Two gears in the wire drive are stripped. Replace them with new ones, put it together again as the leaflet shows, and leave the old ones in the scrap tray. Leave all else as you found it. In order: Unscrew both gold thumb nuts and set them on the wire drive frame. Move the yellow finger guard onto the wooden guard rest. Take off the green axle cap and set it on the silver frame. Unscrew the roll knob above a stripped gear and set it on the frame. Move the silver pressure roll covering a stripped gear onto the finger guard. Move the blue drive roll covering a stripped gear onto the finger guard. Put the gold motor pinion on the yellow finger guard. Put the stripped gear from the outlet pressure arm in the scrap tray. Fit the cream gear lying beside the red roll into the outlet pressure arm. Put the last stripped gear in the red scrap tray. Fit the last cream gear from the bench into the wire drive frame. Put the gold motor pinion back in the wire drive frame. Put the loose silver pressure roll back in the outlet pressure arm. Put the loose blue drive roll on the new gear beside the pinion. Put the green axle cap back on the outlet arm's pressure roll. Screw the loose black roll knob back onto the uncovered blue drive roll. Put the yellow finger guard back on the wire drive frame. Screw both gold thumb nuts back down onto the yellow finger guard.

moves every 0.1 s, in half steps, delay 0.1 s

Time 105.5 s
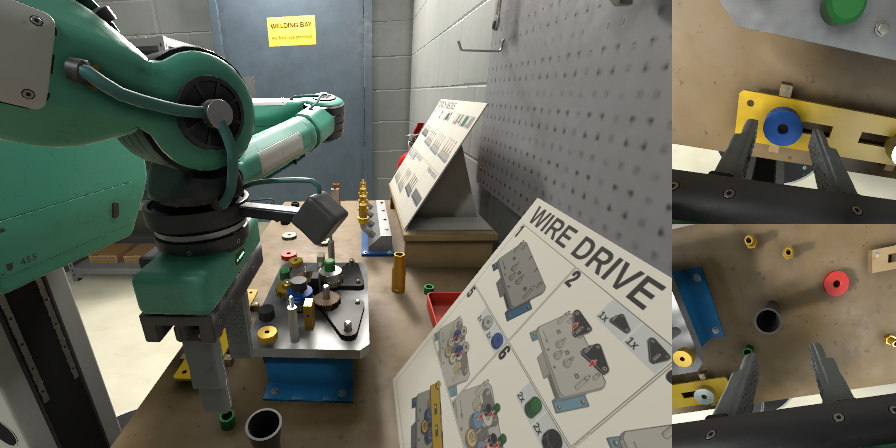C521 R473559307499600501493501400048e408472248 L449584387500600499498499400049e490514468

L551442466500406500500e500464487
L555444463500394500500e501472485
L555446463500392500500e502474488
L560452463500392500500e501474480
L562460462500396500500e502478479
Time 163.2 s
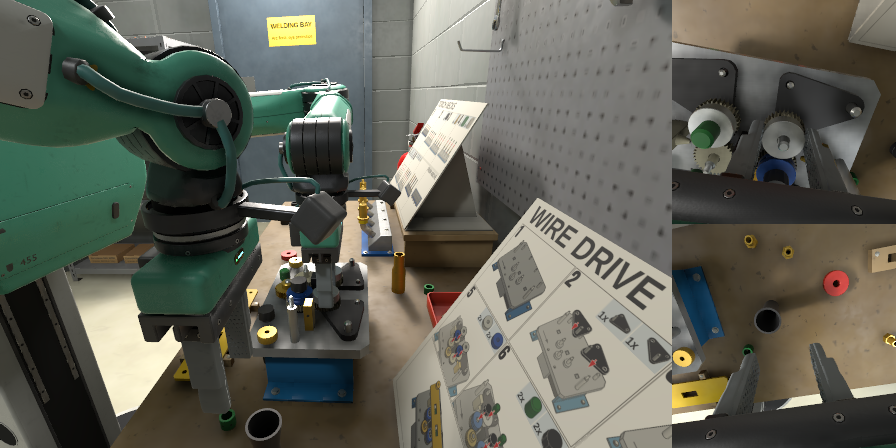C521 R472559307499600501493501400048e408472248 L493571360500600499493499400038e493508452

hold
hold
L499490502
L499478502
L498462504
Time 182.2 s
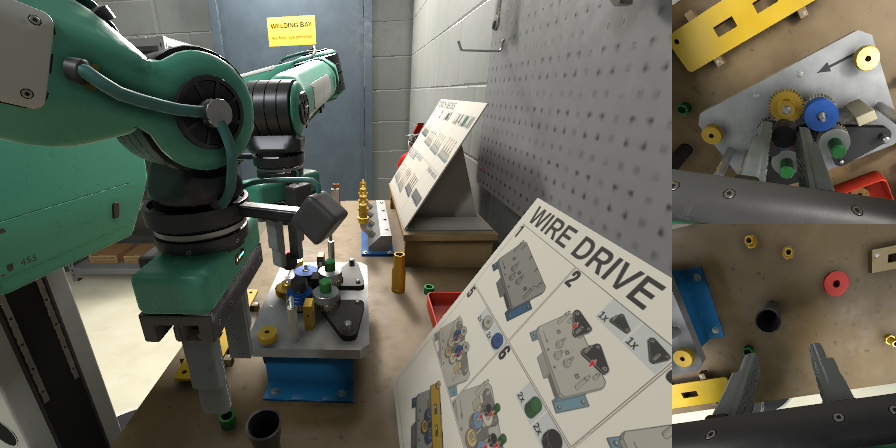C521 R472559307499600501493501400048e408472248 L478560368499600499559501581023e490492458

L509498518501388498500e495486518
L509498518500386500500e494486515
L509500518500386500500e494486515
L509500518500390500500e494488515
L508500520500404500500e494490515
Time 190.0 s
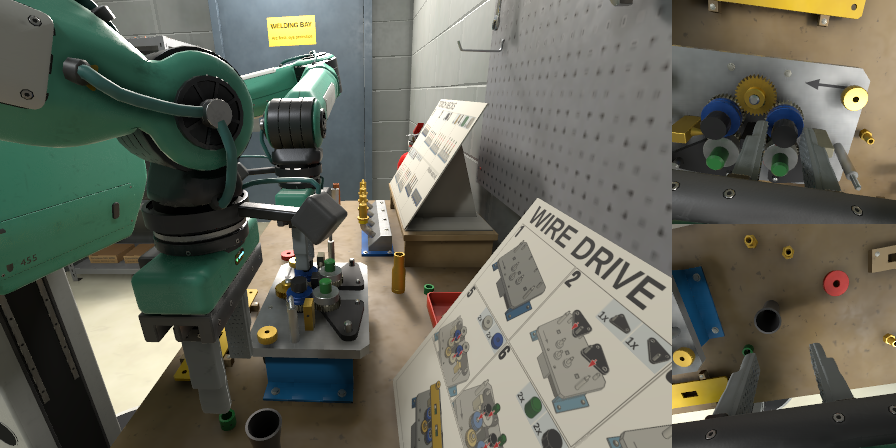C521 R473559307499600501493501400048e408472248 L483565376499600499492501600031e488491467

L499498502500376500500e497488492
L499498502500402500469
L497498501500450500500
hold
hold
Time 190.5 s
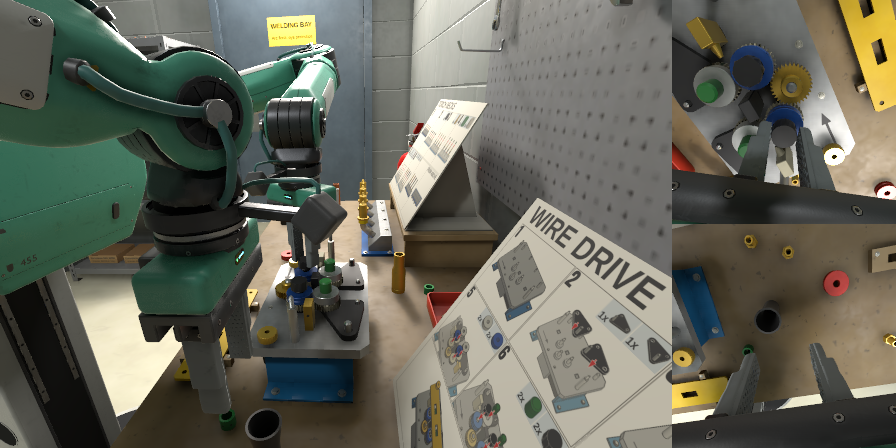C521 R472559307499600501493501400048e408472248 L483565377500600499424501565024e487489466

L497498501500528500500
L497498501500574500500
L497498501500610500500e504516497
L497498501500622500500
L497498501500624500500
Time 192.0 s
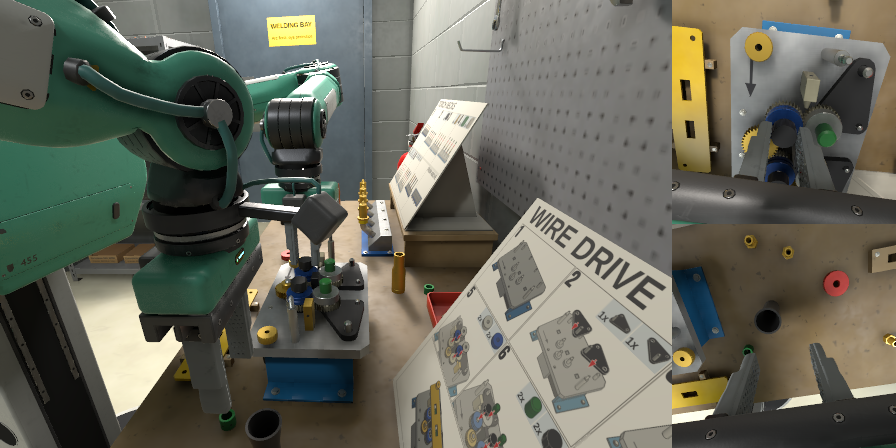C521 R473559307499600501493501400048e408472248 L483565376499600500597501474024e489497468

L497498501500626500500e502510496
L497498501500624500500
L497498501500624500500
L497498501500624500500e502512501
L497498501500622500500
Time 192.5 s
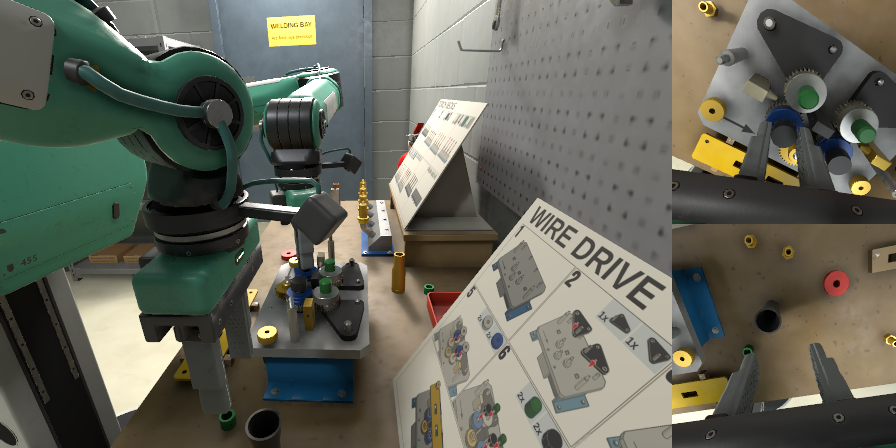C521 R473559307499600501493501400048e408472248 L483566377500600500518500402024e489500468

L497498501500624500500
L498500499500624500500e502508501
L498500499500624500500
L498500499500624500500
L498500499499598502500
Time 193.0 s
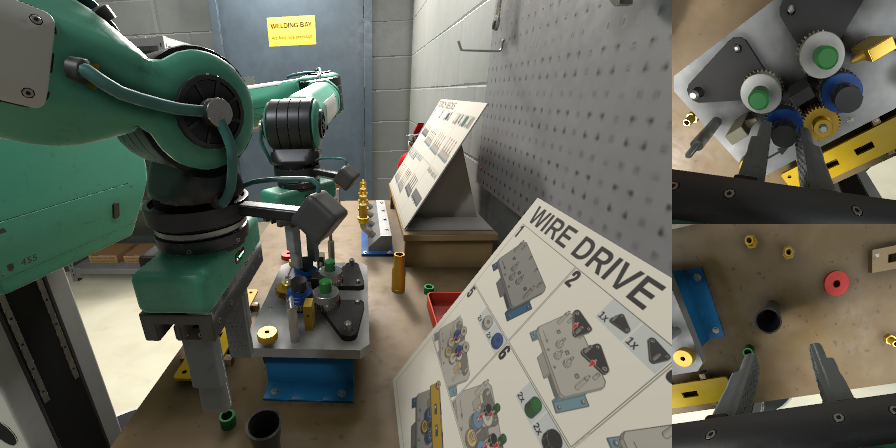C521 R473559307499600501493501400048e408472248 L483566377500600500419500441024e490502468

L498498499499548502500
L497498501500514500500
hold
hold
L498498499500500500510
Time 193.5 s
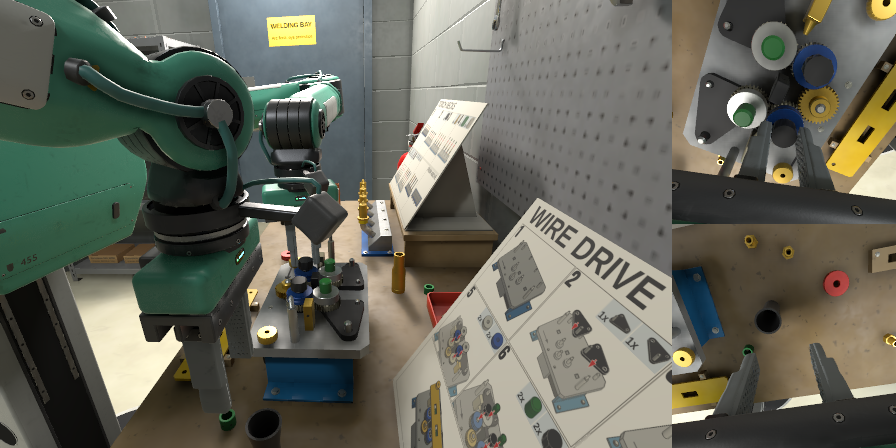C521 R473559307499600501493501400048e408472248 L483566377500600500402500482024e490503468

L498498499500500500507
hold
hold
L497500501499472502500e500498500
L497500501500424500500
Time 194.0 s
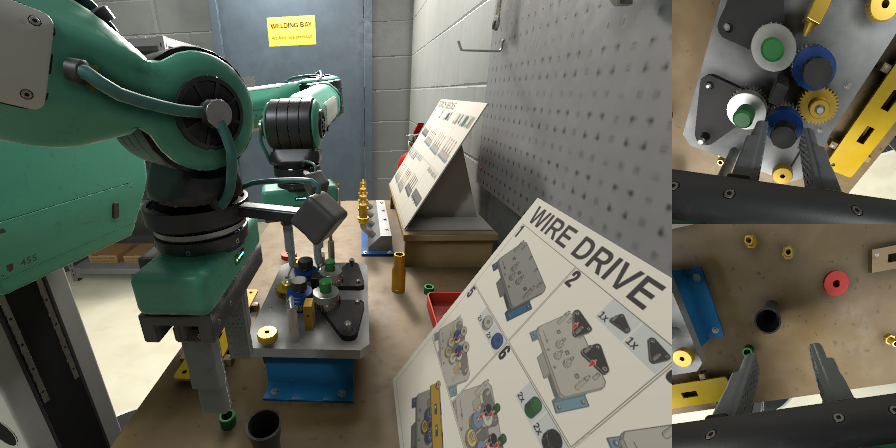C521 R473559307499600501493501400048e408472248 L483566376500600500402500482031e490503468

L499498502500390500500e499490497
L499498502500380500500
L499498502500376500500
L497498501500374500500e500494500
L497498501500374500500
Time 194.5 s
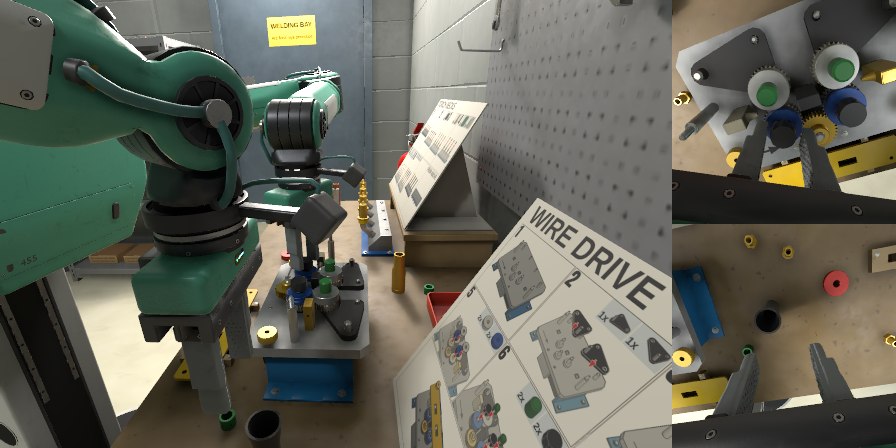C521 R473559307499600501493501400048e408472248 L483566376499600500453499412031e490502468

L497498501500376500500
L499498502500378500500e499492497
L499498502500376500500
L497498501500376500500
L497500501500376500500e499490497
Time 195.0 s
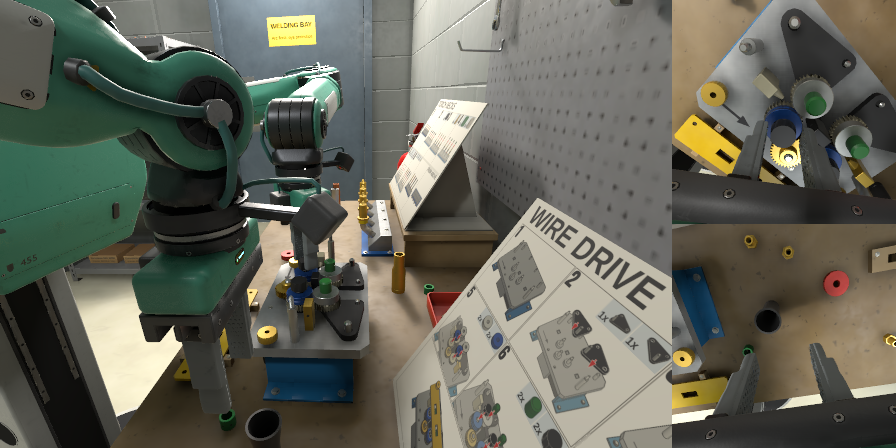C521 R473559307499600501493501400048e408472248 L483566376499600500560500420031e489499468

L499498502501376498500
L499498502501376498500
L497500501498378499500e498492499
L497498501498376499500
L499496502500374500500
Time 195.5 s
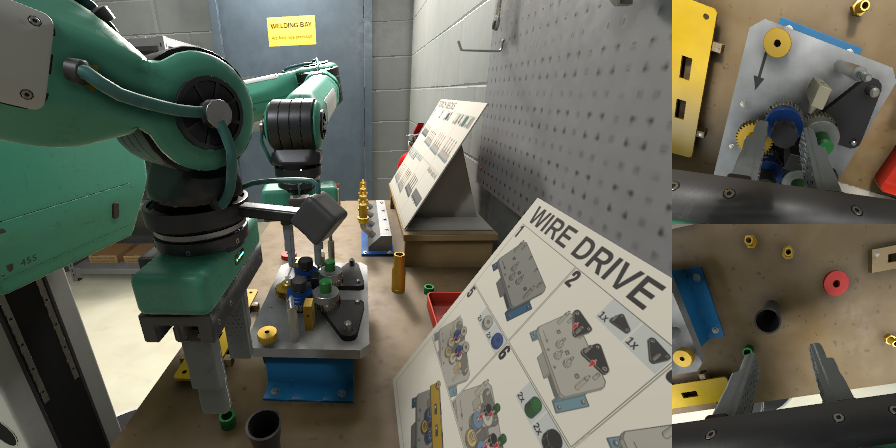C521 R473559307499600501493501400048e408472248 L483566376499600499598501519031e489496467

L499498502500374500500e499490497
L499500502500376500500
L497498501500376500500e498484495
L497498501500376500500
L499498502500376500500
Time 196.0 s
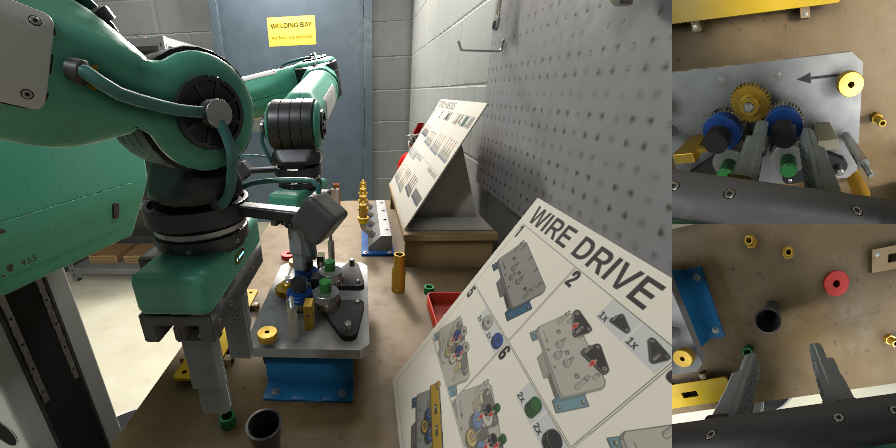C521 R473559307499600501493501400048e408472248 L483566376499600499525501597031e488493467

L499500502500402500469
L499498502500450500500
hold
hold
L497498501500528500500e500498496
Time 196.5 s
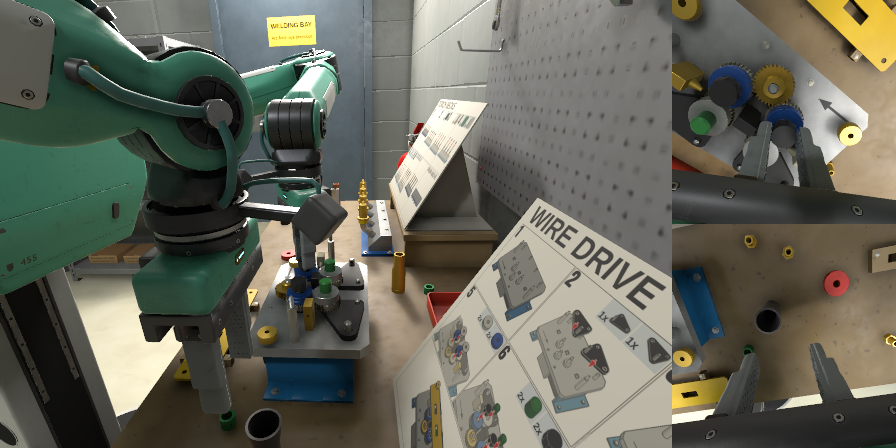C521 R473559307499600501493501400048e408472248 L483566377499600499459501591024e488491467

L497498501500574500500
L497498501500610500500
L497498501500622500500
L497498501500624500500e503514499
L497498501500624500500
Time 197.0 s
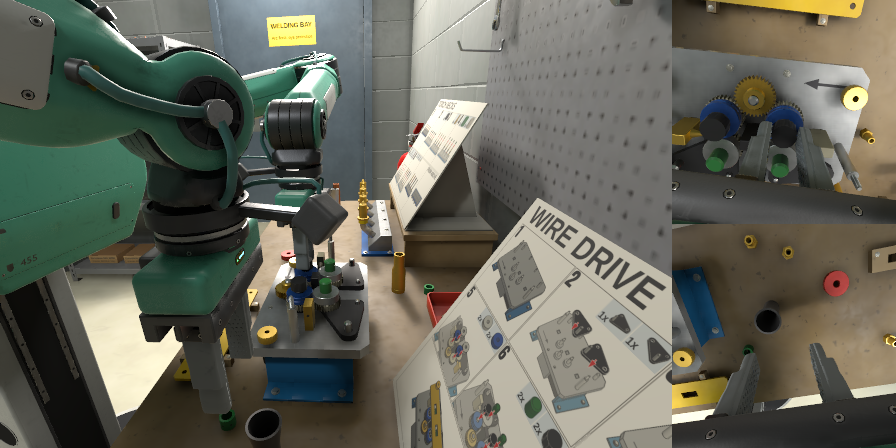C521 R473559307499600501493501400048e408472248 L483566376499600499526501597024e488493467

L497498501500624500500
L497498501500624500500e503512499
L497498501500626500500
L497498501500624500500
L497498501500624500500e503512504
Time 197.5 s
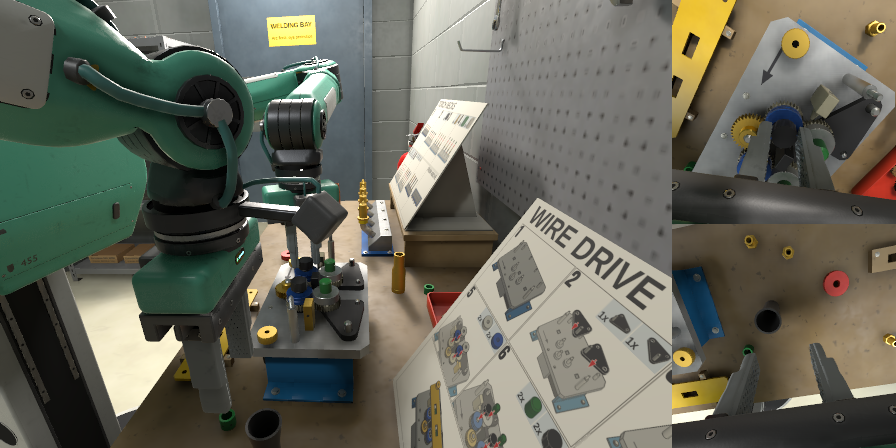C521 R473559307499600501493501400048e408472248 L483566376499600499598501518024e489496467

L497498501498624499500
L497498501500626500500
L497498501500624500500e502510496
L497498501500624500500
L497498501500624500500
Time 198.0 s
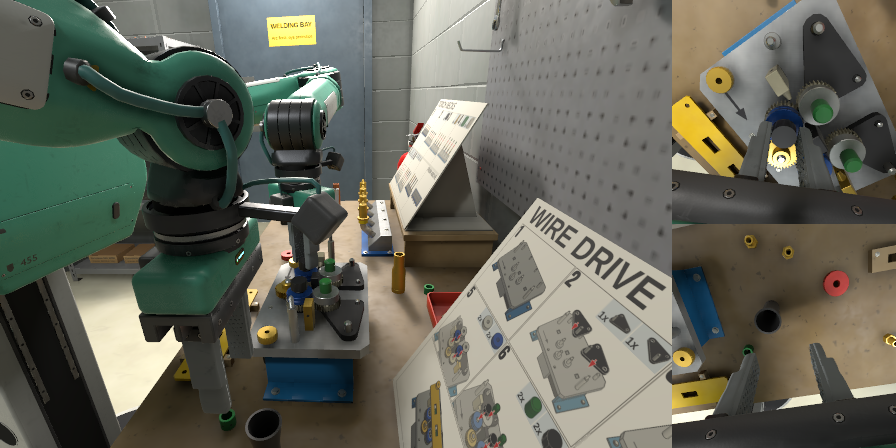C521 R473559307499600501493501400048e408472248 L483566377499600500559500420024e489499468

L497498501500626500500e502510501
L497498501500624500500
L497498501500624500500
L497498501500624500500e501508498
L498498499500624500500
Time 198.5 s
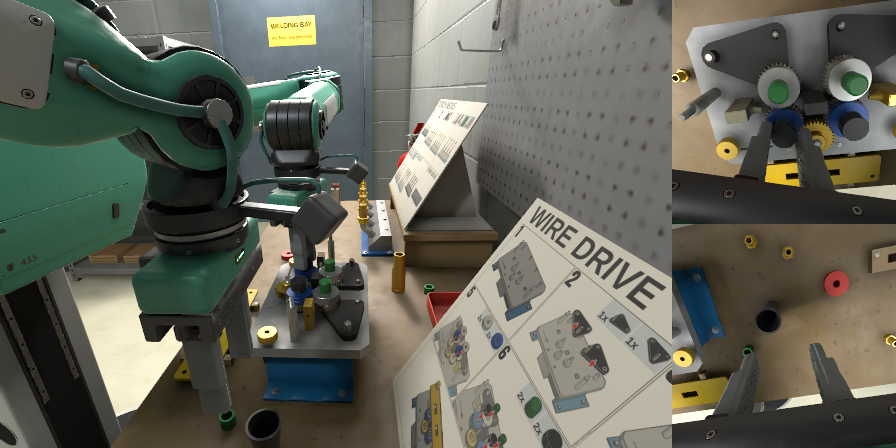C521 R473559307499600501493501400048e408472248 L483566377500600500453500412024e490502468

L498498499500624500500
L498498499499596502500
L497498501500550500500
L497498501500514500500
hold
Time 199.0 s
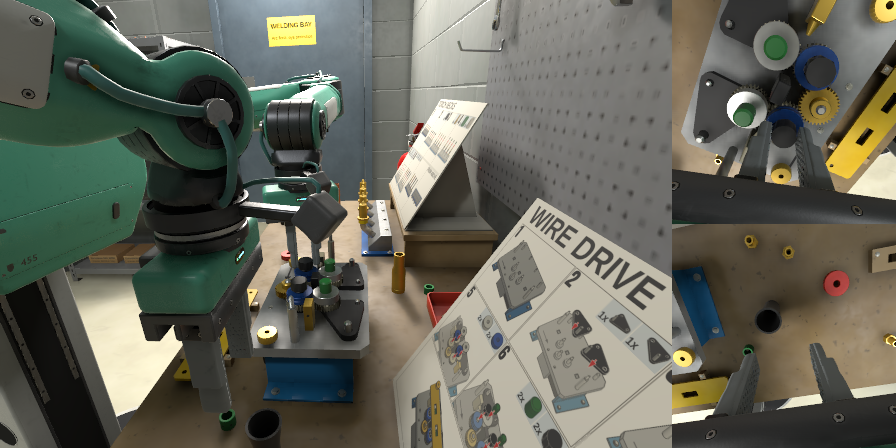C521 R473559307499600501493501400048e408472248 L483566377500600500402500481024e490504468

hold
hold
L498498499500500500510
L498498499500500500507
hold
hold
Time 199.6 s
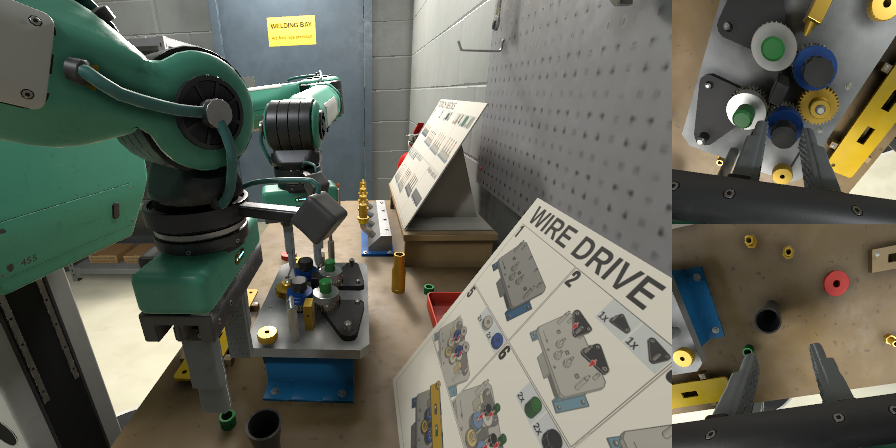C521 R472559307499600501493501400048e408472248 L483566376500600500402500481031e490504468

L497500501500492500500
L499498502500450500500e500494500
L499498502500406500500
L499498502498382499500e498488499
L496500503500376500500
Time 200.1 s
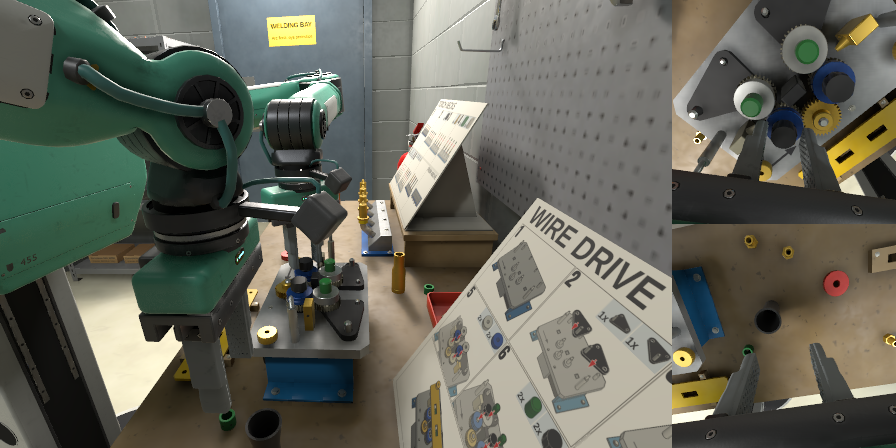C521 R473559307499600501493501400048e408472248 L484566376500600500420500440031e490503468

L497498501500376500500
L498498499500376500500
L499498502500376500500e500494500
L499498502500376500500
L499498502498376499500e498488499
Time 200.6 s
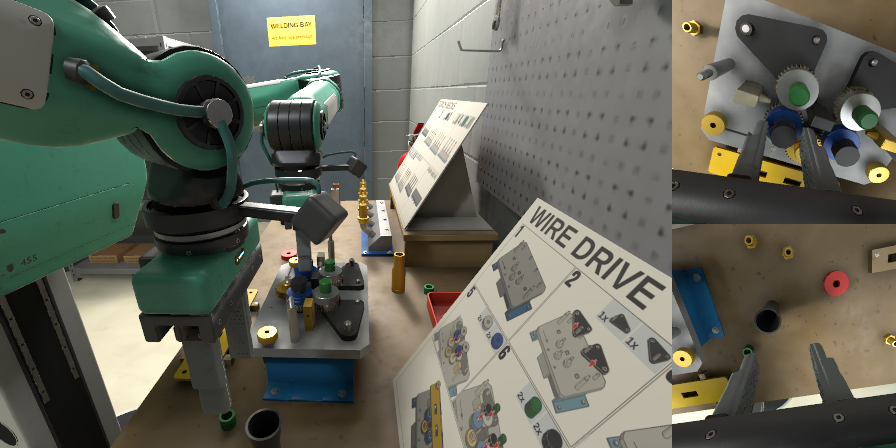C521 R473559307499600501493501400048e408472248 L484566376499600500519500402031e490501468

L497500501500376500500
L497498501500376500500
L497498501500376500500e499492497
L499498502500376500500
L499498502500376500500
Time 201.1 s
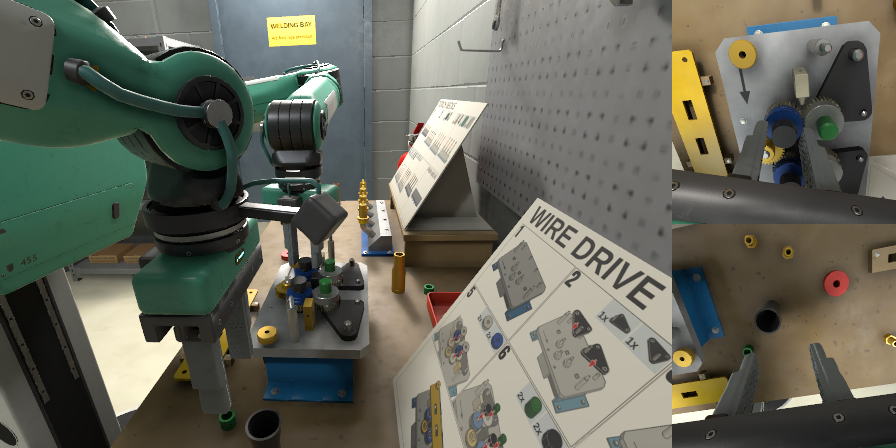C521 R473559307499600501493501400048e408472248 L483566376499600499597501475031e489498468

L497498501500376500500e499490497
L497498501501376498500
L497498501501376498500
L499498502500376500500e498488499
L499498502498376499500
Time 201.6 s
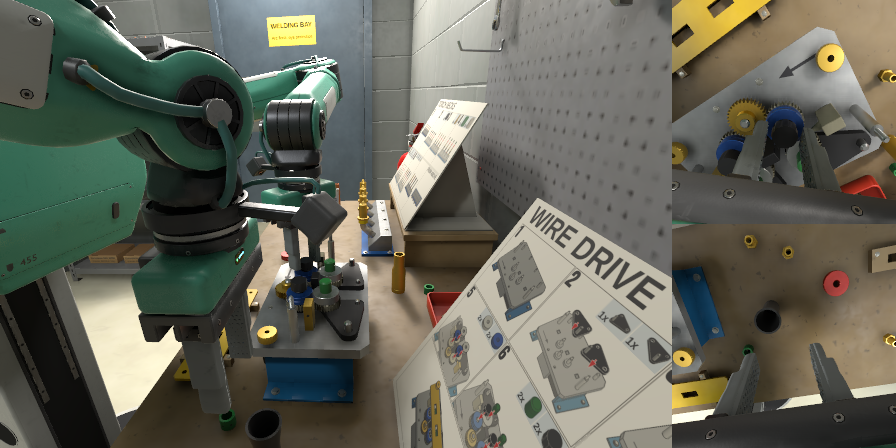C521 R473559307499600501493501400048e408472248 L483566376499600499565501576031e489495467

L499498502500376500500
L497500501500376500500e498488495
L500498500500384500469
L499498502500426500500
L499498502
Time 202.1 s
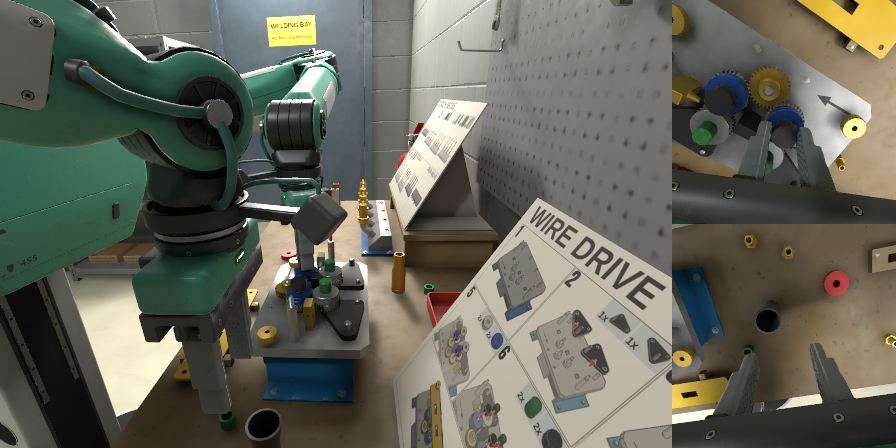C521 R473559307499600501493501400048e408472248 L483566376499600499465501594024e488491467

hold
L499498502500508500500
L499498502500550500500
L497498501500596500500
L497498501500618500500e503510499
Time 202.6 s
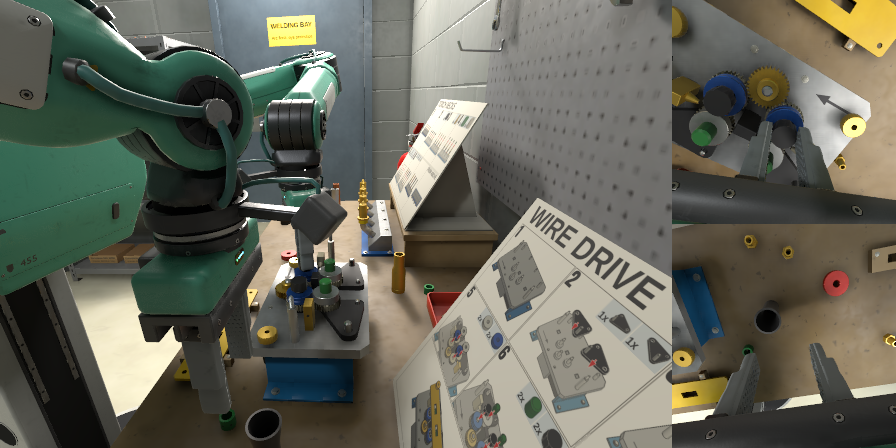C521 R473559307499600501493501400048e408472248 L483566376499600499483501599023e488492467

L497498501500622500500
L497498501500624500500
L497498501500624500500
L497498501500624500500e503512504
L497498501500626500500
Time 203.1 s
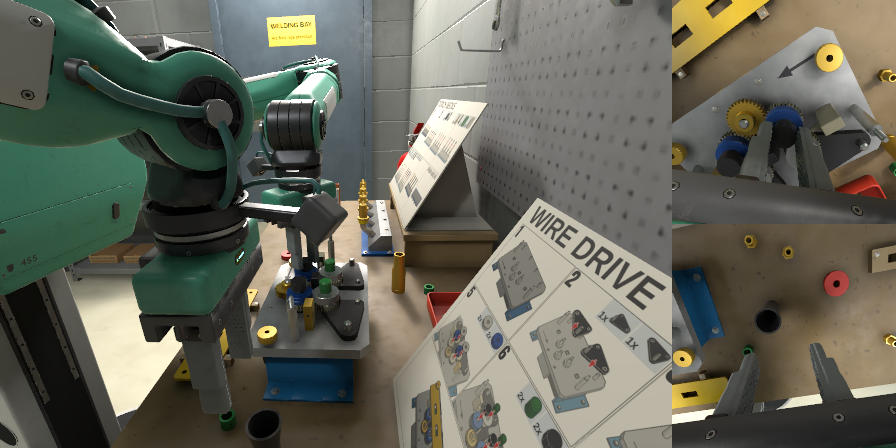C521 R473559307499600501493501400048e408472248 L483566377500600500581500559023e489495467

L497498501500624500500
L497498501499624502500e502512501
L497498501499624502500
L497498501500624500500
L497498501500624500500e502512501
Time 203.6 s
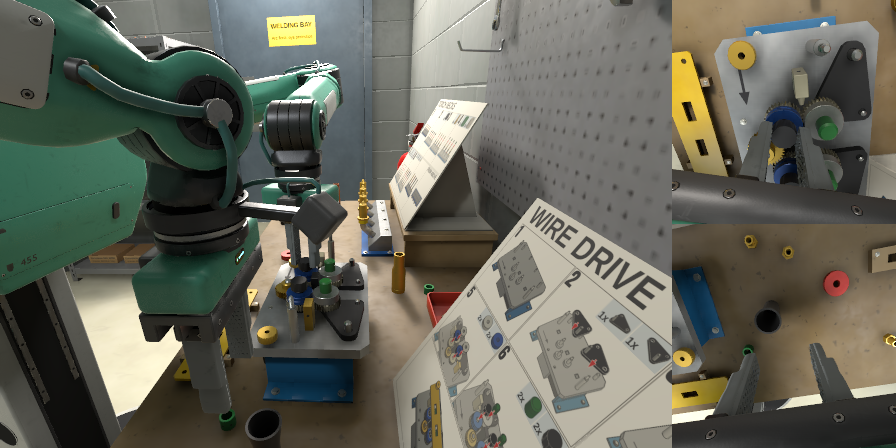C521 R473559307499600501493501400048e408472248 L483566377500600499588500453023e489498468

L497498501500624500500
L497498501500624500500
L497498501500624500500e501506498
L497498501500624500500
L497498501500628500500
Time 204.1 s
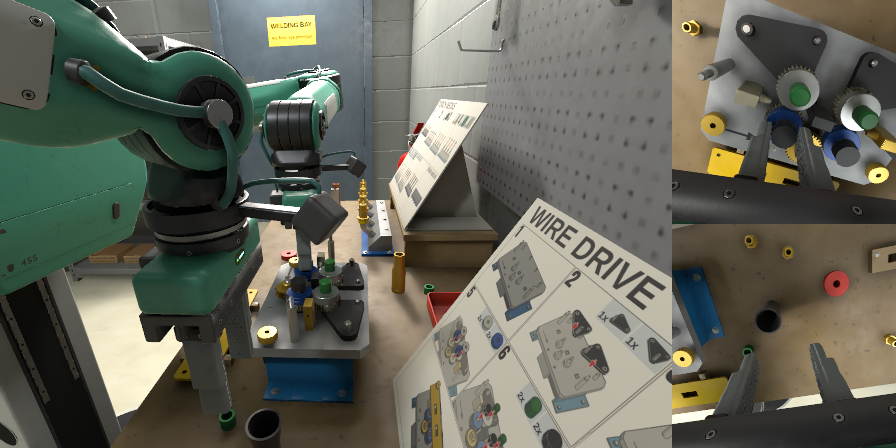C521 R473559307499600501493501400048e408472248 L483566377500600499498499400025e489500468

L498498499500628500500
L500498500500626500500e502510496
L498498499500626500500
L497498501500620500500
L497496501500576500500
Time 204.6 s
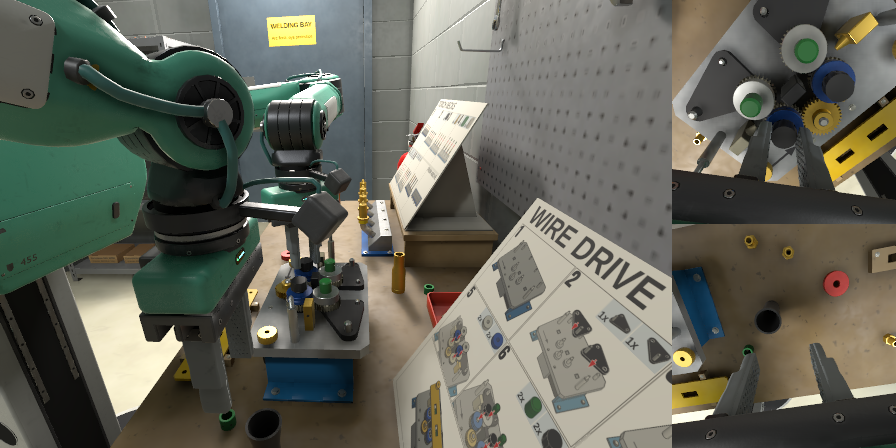C521 R473559307499600501493501400048e408472248 L484566376500600499409499460024e490503468

L497494501
hold
hold
L497494501500502500510
L497494501500502500509
hold
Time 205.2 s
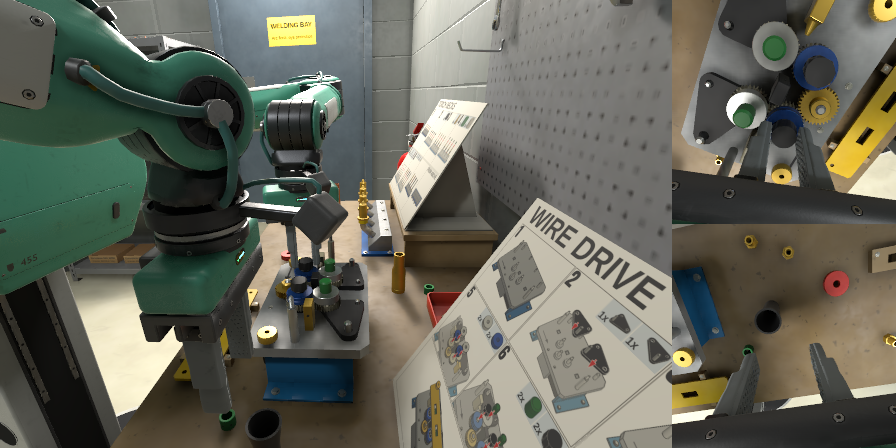C521 R473559307499600501493501400048e408472248 L483566377499600499402499480024e490504468

hold
L499492502
L497478501e498482499
L485472499498482499500
L466478496500446500500
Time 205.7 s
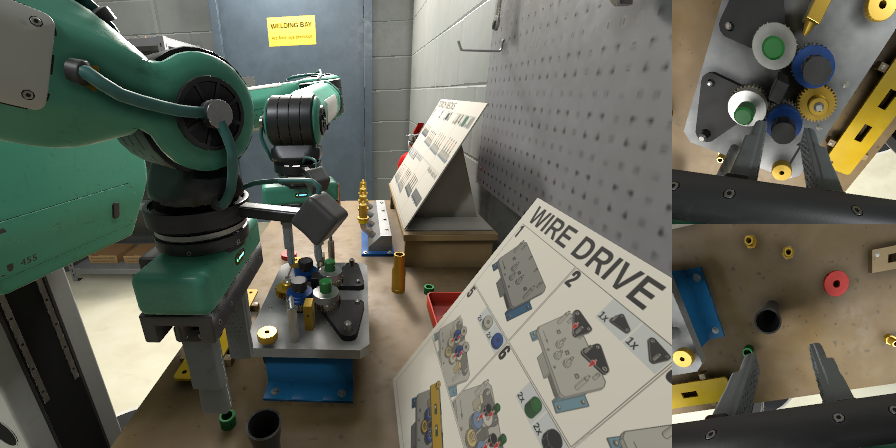C521 R473559307499600501493501400048e408472248 L483563377499600499402499481033e490502468

L452492493500416500537
L447506493500400500500
L449518494500394500500e504496479
L451524495500392500500e504496479
L451528495500390500500e505502478
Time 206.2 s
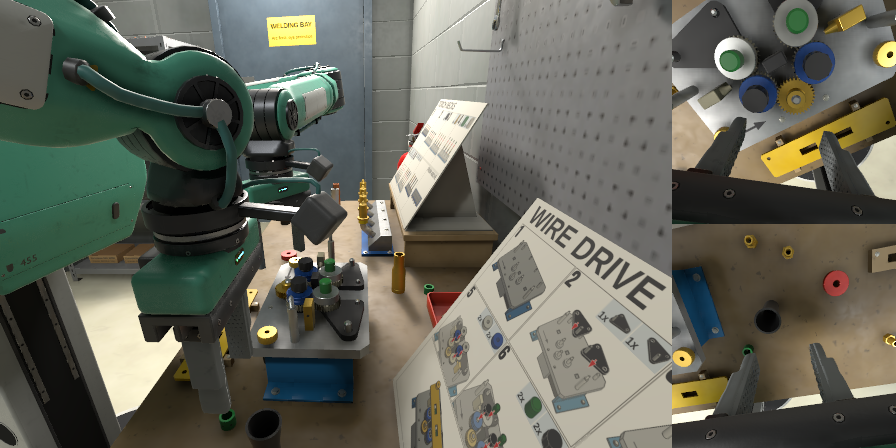C521 R473559307499600501493501400048e408472248 L473563375500600499439499421070e490499465

L449530494499390502500e505508473
L452528493499392502500e506508476
L453530496500392500500
L455534495500390500500
L457536496498392499500
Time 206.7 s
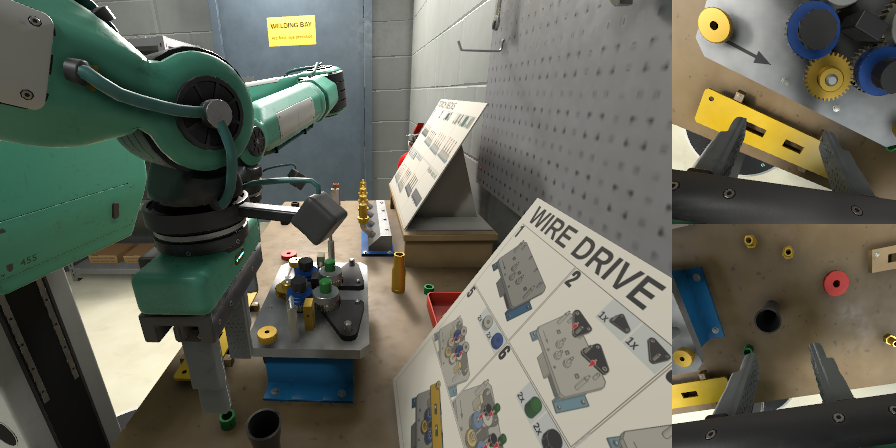C521 R472559307499600501493501400048e408472248 L460571373499600500532500405070e491500458

L460538495498392499500e505520473
L462538496500390500500e507524474
L466540496499402502500e505530478
L468546497497424501500
L476544499498454499500
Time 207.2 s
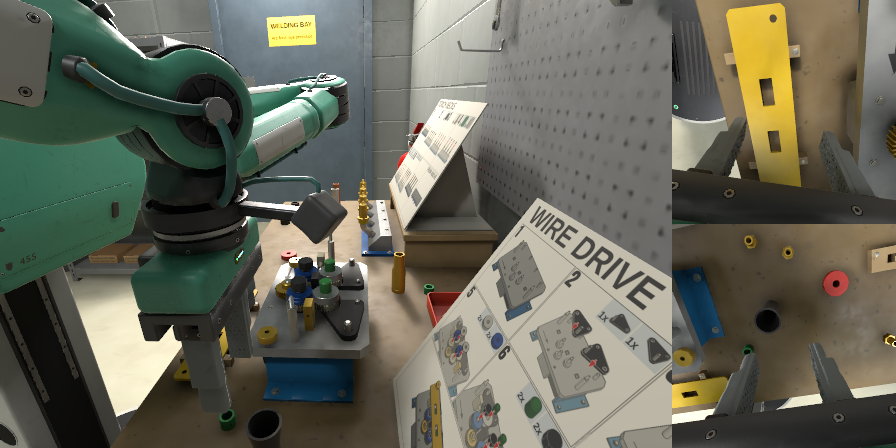C521 R473558307499600501493501400048e408472248 L450581371499600499596501472070e493506451

L487534500500478500500
L495520502
L499510502
hold
L499500502
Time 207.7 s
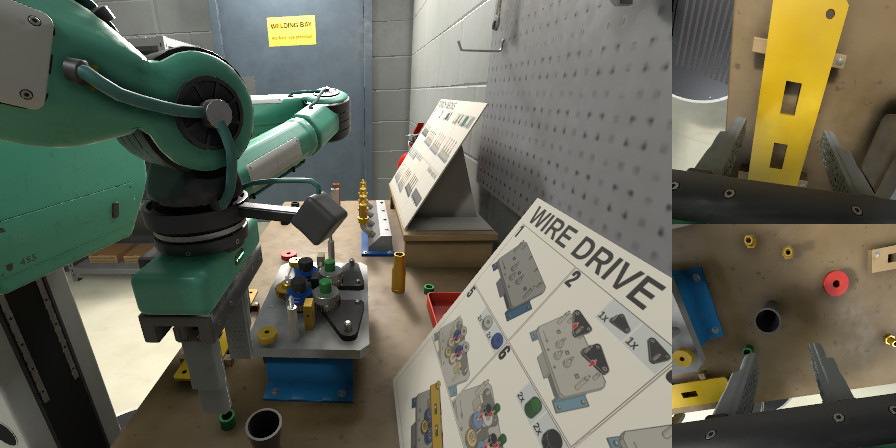C521 R473559307499600501493501400048e408472248 L447589371499600499600501493070e493512448

hold
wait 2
L499508502
L497516501
L497518501
L497512501
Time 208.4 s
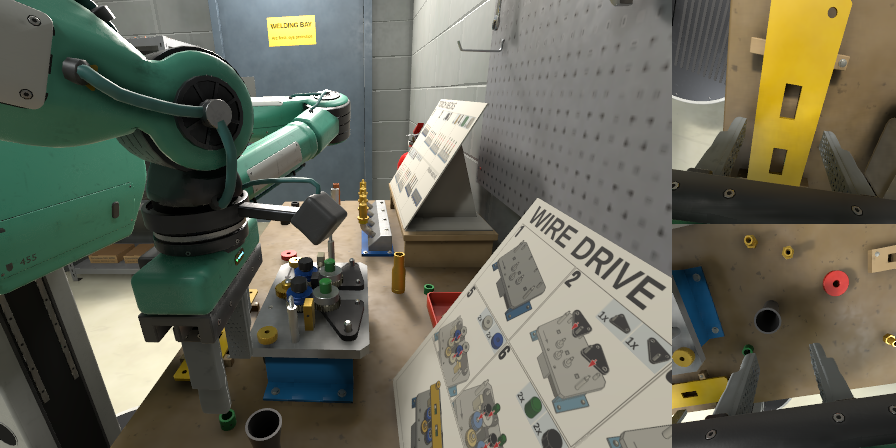C521 R473559307499600501493501400048e408472248 L447592371499600499600501493070e493513448

L499506502
hold
hold
L499498502500500500460
L499498502500500500460
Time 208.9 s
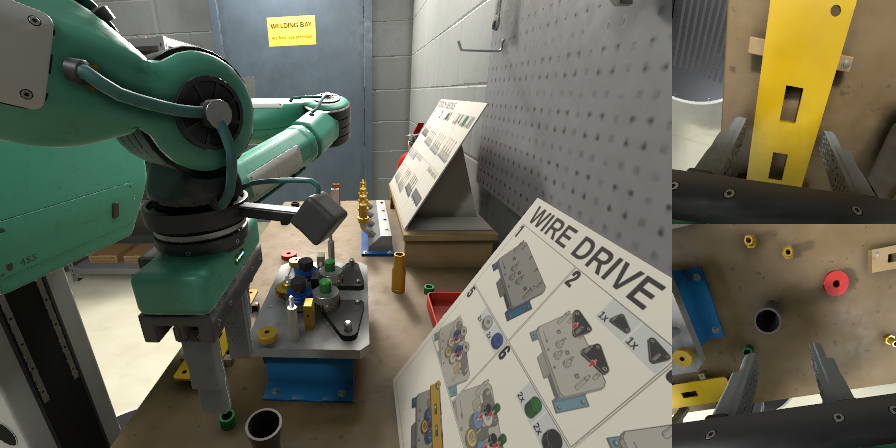C521 R473559307499600501493501400048e408472248 L447593371499600499600501493070e493515448

L499498502500500500460
L497498501500500500490
L497498501501500498490
L497498501501500498490
hold
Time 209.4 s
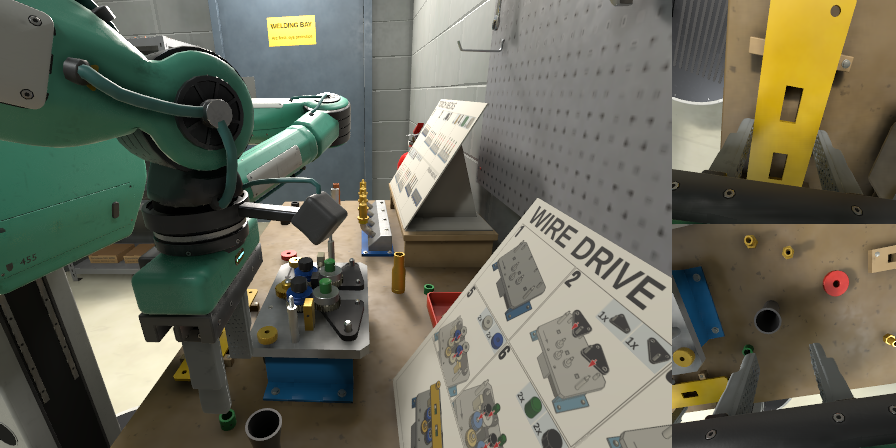C521 R473559307499600501493501400048e408472248 L447593371499600499600500493056e493515447

hold
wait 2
L502482501
L506462501
L523436499
L539416498e496444529
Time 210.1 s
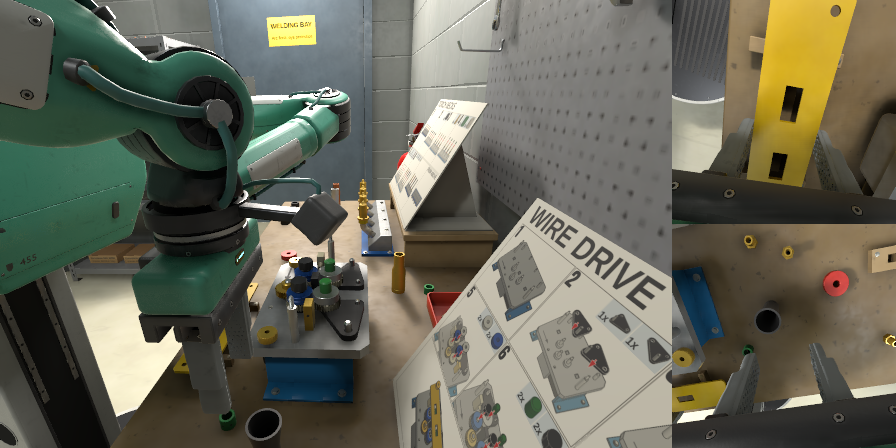C521 R473559307499600501493501400048e408472248 L448588371500600500600500493056e493512448

L555404497e493440535
L563406496e492448537
L572414497e492456537
L581424497e492468529
L589434494500500500500e493474523
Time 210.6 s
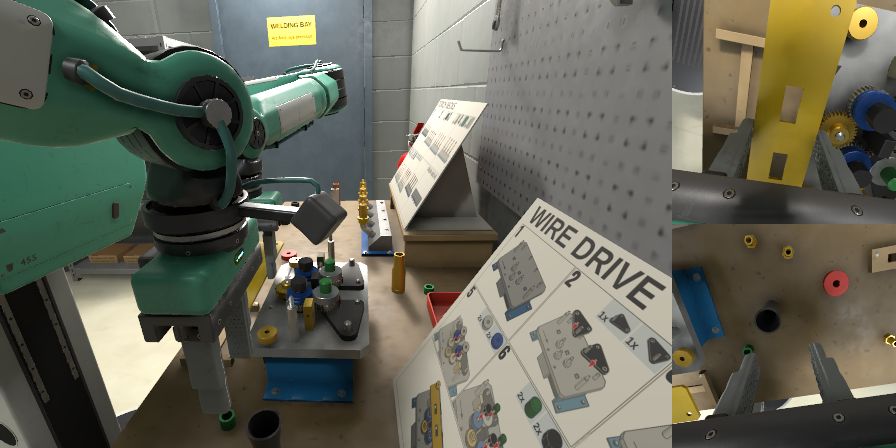C521 R472559307499600501493501400048e408472248 L465565370500600499600500493056e491499456

L593444494e494480520
L588470496e498496508
L574494496e501506503
L547514497
L518518500
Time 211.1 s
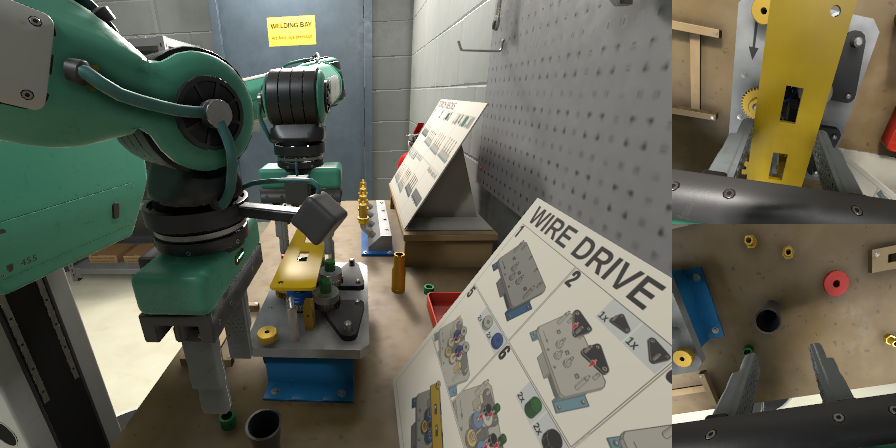C521 R473559307499600501493501400048e408472248 L487557368499600499600501493056e490495460

L502514501
L497506501
hold
hold
hold
L499504502
